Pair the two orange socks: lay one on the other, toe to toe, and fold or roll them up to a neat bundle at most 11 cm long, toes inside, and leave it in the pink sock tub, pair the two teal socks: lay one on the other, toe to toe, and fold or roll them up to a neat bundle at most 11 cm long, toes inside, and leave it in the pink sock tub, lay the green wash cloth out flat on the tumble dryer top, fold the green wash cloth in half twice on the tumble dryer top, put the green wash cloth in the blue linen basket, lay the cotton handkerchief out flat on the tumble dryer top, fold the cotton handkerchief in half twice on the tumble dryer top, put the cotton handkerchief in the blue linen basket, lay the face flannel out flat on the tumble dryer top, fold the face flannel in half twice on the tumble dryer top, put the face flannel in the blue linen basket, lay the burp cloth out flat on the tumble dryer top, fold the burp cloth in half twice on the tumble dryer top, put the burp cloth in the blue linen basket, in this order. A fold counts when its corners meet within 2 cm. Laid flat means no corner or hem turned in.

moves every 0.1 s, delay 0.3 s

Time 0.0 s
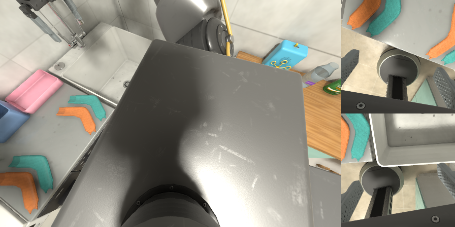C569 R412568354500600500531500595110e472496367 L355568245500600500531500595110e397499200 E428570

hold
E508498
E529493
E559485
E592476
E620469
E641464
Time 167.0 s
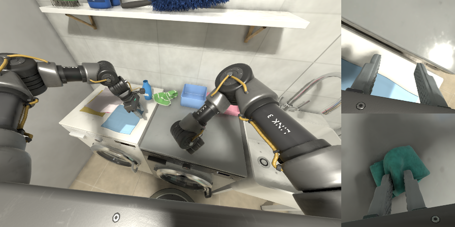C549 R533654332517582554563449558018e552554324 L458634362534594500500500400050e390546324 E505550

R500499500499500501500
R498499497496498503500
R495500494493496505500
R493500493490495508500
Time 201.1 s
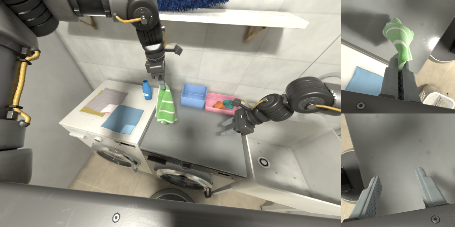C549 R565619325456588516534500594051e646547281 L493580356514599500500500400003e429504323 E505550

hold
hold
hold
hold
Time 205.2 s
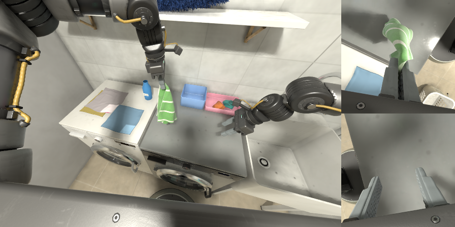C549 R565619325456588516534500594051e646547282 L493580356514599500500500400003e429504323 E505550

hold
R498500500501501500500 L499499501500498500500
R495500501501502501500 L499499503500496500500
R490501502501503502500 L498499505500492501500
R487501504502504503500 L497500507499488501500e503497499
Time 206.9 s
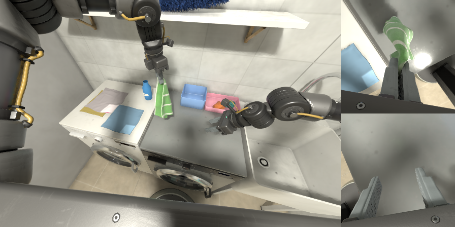C549 R548620331449579533554499584051e641554289 L489579366510599506556500417003e433503323 E505550

R485500507503506504500 L497500507500485500500
R484500506503505504500 L498500507500485500500e505499500
R485500506502505504500 L497499506500485501500e507495498
R485500507502506504503 L497499506500485501500e507497498
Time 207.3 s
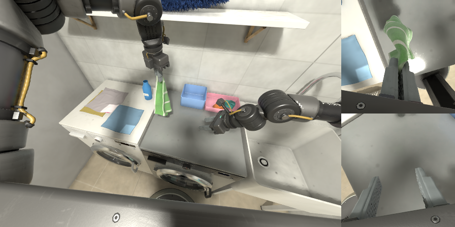C549 R541620334449576541562499579051e638556293 L488579369508599508572500431003e435503323 E505550

R483500508503506503500 L497499506500485500500e505501500
R481499509504506503496 L496500507500485500500e505503502
R480498510504507503500 L496500508500485500500e505503502
R480499510504507503491 L496500508499484500500
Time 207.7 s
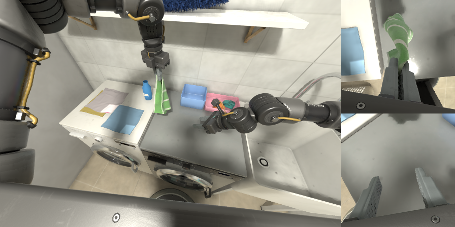C549 R535621337448571547568500574054e633560297 L487579372505599509586500449003e437502323 E505550

R480499510504507503500 L496500507499484500500
R480498512505507503500 L497500507500485500500e506501500
R480498512505507503500 L497500507500485500500e506500500
R480498512504506503496e477506513 L496499507500485500500
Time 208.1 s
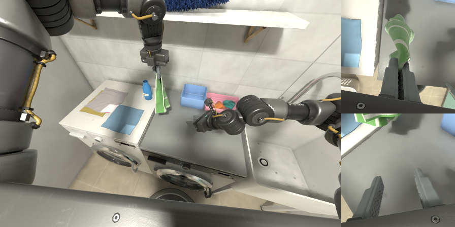C549 R526620341450566556574499567045e626563303 L485579375503600509595500469003e439504323 E505550

R480497513504506503500e478505513 L496500506500485500500
R480497513504507503500e477507514 L497500506500485500500
R480497513504507503500e476508513 L497500506500485500500
R480497513505507503496e476508512 L497500505500485500500
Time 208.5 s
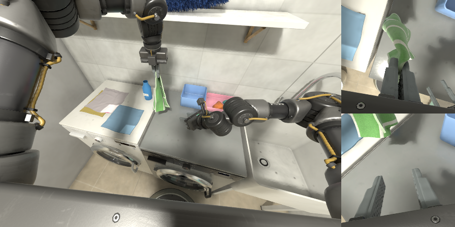C549 R518619346453560565581499559041e617567310 L484579378501600509600500491003e442505324 E505550

R481496514505507503500 L496499504500485501500
R483497512504506503500 L497499504500487500500e508500500
R486497509503504503500 L498500503500490500500
R492498506502503501500 L499500502500493500500
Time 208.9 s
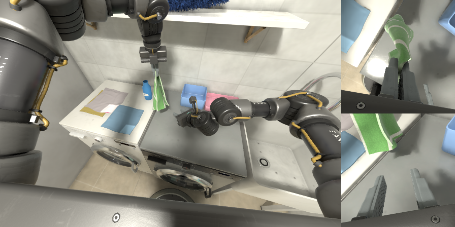C549 R510618352458554573586499551037e606569315 L482579380499600509599500513003e444507325 E505550

R496498503
R499499501500500500503 L500499500
hold
R500500499500500500496
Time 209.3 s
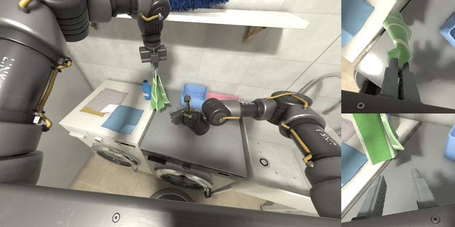C549 R505617356461550577589500545037e599572317 L481579382498600509597500526003e447507325 E505550

hold
hold
R500500500500500500506
hold
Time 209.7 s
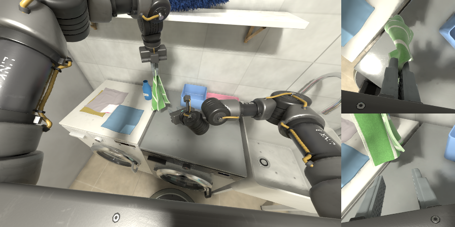C549 R504617356461550577589500546040e599572317 L481579382498600509597500526003e447507325 E505550

hold
hold
hold
hold
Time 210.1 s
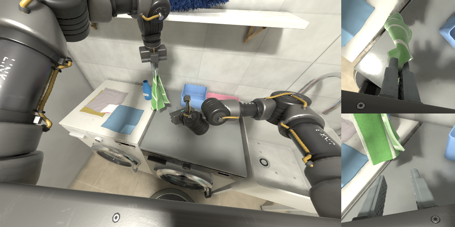C549 R505617356461550577589500545036e599572317 L481579382498600509597500526003e447507325 E505550

hold
hold
hold
hold
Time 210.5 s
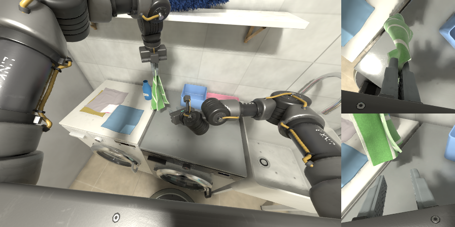C549 R505617356461550577589500545036e599572317 L481579382498600509597500526003e447507325 E505550

hold
hold
hold
hold
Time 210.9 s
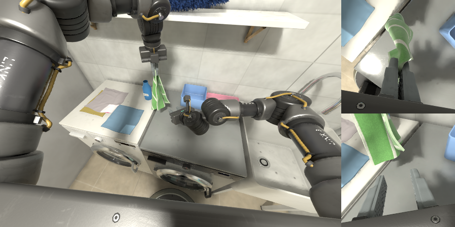C549 R505617356461550577589500545036e599572317 L481579382498600509597500526003e447507325 E505550

hold
hold
hold
hold
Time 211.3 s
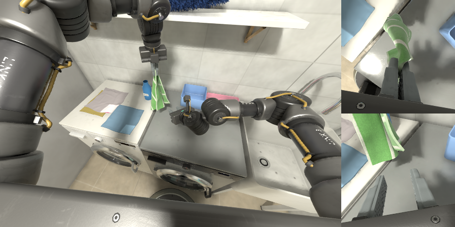C549 R505617356461550577589500545036e599572317 L481579382498600509597500526003e447507325 E505550

hold
hold
hold
hold
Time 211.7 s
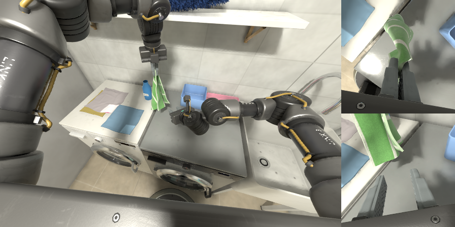C549 R505617356461550577589500545036e599572317 L481579382498600509597500526003e447507325 E505550

hold
hold
hold
hold
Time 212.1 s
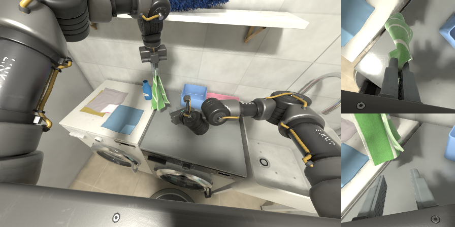C549 R505617356461550577589500545036e599572317 L481579382498600509597500526003e447507325 E505550

hold
hold
hold
hold
hold
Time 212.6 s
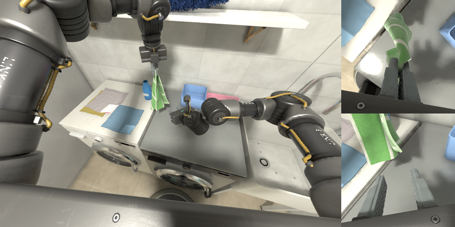C549 R505617356461550577589500545036e599572317 L481579382498600509597500526003e447507325 E505550

hold
hold
hold
hold
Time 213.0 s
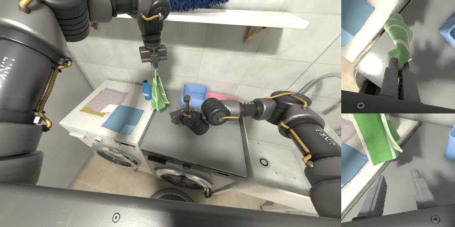C549 R505617356461550577589500545036e599572317 L481579382498600509597500526003e447507325 E505550

hold
hold
hold
hold
hold
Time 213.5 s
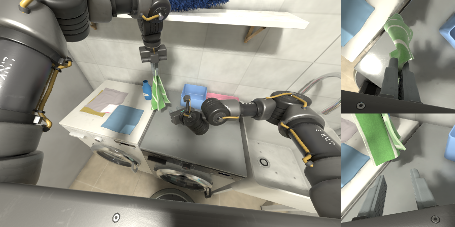C549 R505617356461550577589500545036e599572317 L481579382498600509597500526003e447507325 E505550

hold
hold
hold
hold
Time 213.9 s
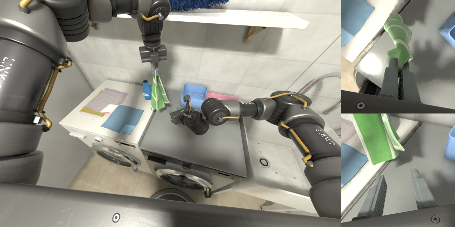C549 R505617356461550577589500545036e599572317 L481579382498600509597500526003e447507325 E505550

hold
hold
hold
hold
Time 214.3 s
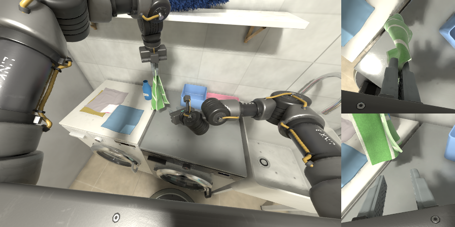C549 R505617356461550577589500545036e599572317 L481579382498600509597500526003e447507325 E505550

hold
hold
hold
R500500502500498500500
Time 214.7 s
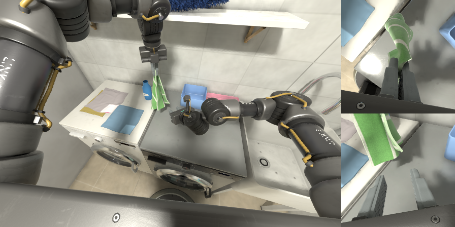C549 R505617356461550577589500545036e599572317 L481579382498600509597500526003e447507325 E505550

R501500505500496500503
R502499510500493501500
R503499513500490501497e520495492
R503499515501487501500e522493492
R502498516501486501493
